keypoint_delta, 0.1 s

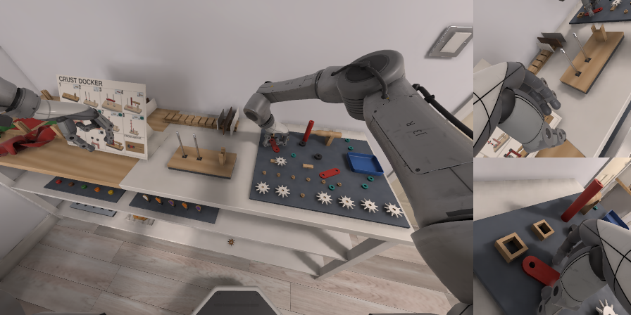R 175 516 580, 0 100 0, 99 0 16, 22, tips 15 24 122, 17 77 124, 7 47 81, -11 43 72. L -403 326 375, 0 100 0, -63 0 -78, 30, tips 15 -28 135, 26 -74 136, 7 -74 135, -11 -44 71. Base. Head 0 46. Camera 530, 0 72 70, 100 0 0

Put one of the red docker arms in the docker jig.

R500503500496500499505499501t500500500i499500500m500500500r500500500 L500500500502500503497500496t500500500r500500500 B500500500 E500500
